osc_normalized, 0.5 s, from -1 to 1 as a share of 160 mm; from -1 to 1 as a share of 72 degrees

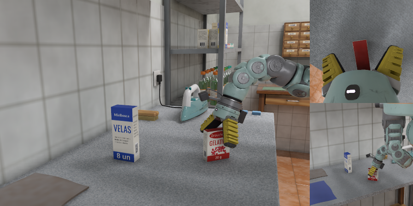R 425 -193 61, 41 -1 -91, -4 -100 0, 87. Camera 842 400 315, -36 -91 -20, -93 37 -2

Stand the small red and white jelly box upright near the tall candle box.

[0.001, 0.000, -0.001, 0.000, 0.000, -0.002, 0.13]
